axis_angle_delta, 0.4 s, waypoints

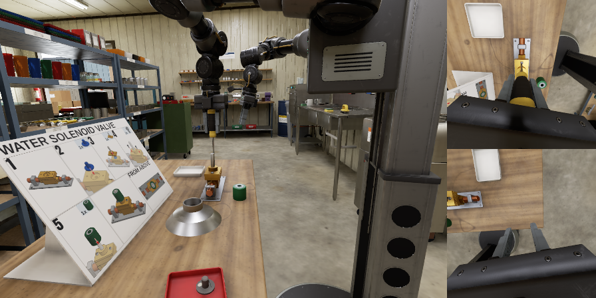R 404 -296 203, 23 9 -97, 37 -93 0, 38. L 443 -18 210, 0 2 -100, -100 -1 0, 30. Camera 138 759 336, 31 -92 -23, -95 -32 -3

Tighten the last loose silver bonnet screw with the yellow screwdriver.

right position: 0.0 0.0 0.0
left position: -0.1 0.1 0.0; rotation: 0.00 0.00 1.00 23.9; gripper: 0.0
